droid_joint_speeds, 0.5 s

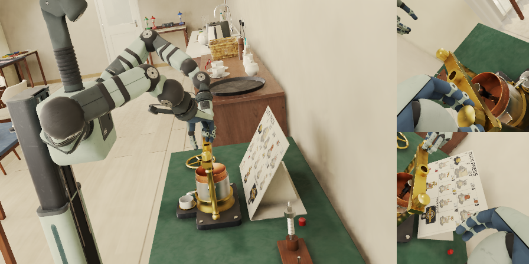R joints 140 63 60 116 55 -21 -76, 455 -218 352, 0 0 -100, 66 75 0, 45, tips 13 11 105, 20 69 105, 5 69 105, -9 34 55. L joints 133 34 35 108 11 -33 -90, 454 101 261, -2 -1 -100, -5 100 -1, 21, tips 13 -22 104, 20 -55 105, 5 -56 105, -9 -36 47. Torso joints 728. Base. Camera 517 -1233 759, -6 94 -34, 99 1 -15

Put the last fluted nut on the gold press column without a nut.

[-0.38, -0.49, 0.04, -0.03, -0.46, 0.05, -0.11, 0.48, -0.002, 0.004, 0.000, 0.000, -0.006, 0.002, 0.000, -0.005, 0.000, 0.002, 0.000, 0.000, -0.18, -0.78, -0.34, -0.80, -0.44, -1.40, -1.39, 0.93, 0.000, 0.000, 0.000, 0.000, 0.000, 0.000, 0.000, 0.000, 0.000, 0.000, 0.000, 0.000, -0.002, 0.000, 0.000, 0.000]
